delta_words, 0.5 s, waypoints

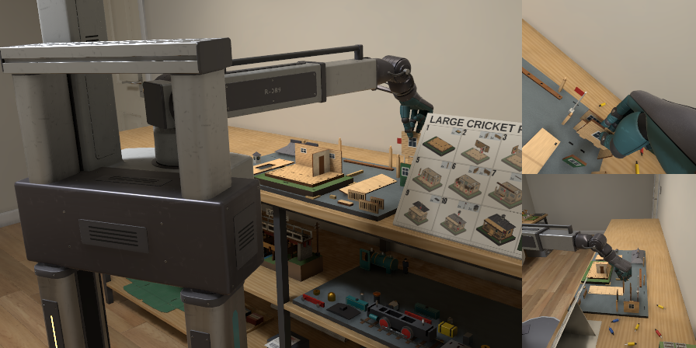R 427 380 1709, 0 100 0, 75 0 66, 0, tips 15 38 122, 24 53 121, 6 54 123, -8 29 66, -17 31 57. Base. Camera 550, -1 27 96, 100 5 0

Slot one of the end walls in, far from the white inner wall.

R up 8 tipaway 1 tipright 1 close 1t501508497i499497498m500497499r500500499l500500502 B500500500
